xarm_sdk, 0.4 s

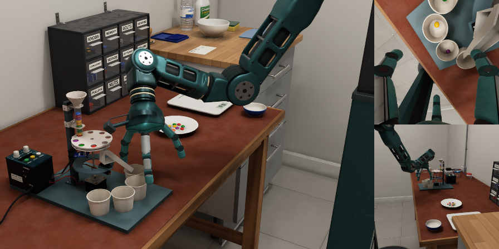R 333 362 108, -14 0 -99, 50 -86 -7, 148, tips 0 -84 152, 73 42 153, -73 42 152. Camera -232 1197 671, 44 -79 -41, -87 -49 2
arm.set_servo_cartesian([333.4, 361.7, 108.4, -175.7, 7.0, 30.7])
arm.set_gripper_position(850)
arm.move_thumb(0.0, -83.9, 151.9)
arm.move_index(73.0, 42.2, 152.8)
arm.move_middle(-72.9, 42.1, 152.4)

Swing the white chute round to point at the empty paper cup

arm.set_servo_cartesian([328.5, 356.5, 121.1, -175.7, 6.7, 30.7])
arm.move_index(74.3, 42.7, 152.2)
arm.move_middle(-73.5, 41.8, 151.8)
